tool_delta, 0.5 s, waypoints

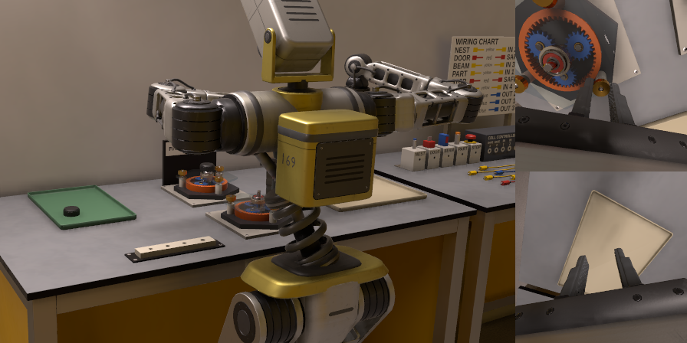R 274 387 1859, 0 100 0, -94 0 34, 40. L 54 489 1729, 0 100 0, 15 0 99, 24. Base. Camera 1409, 1 25 97, 100 -4 0

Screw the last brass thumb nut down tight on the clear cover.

R500500500 L501500500501500627476
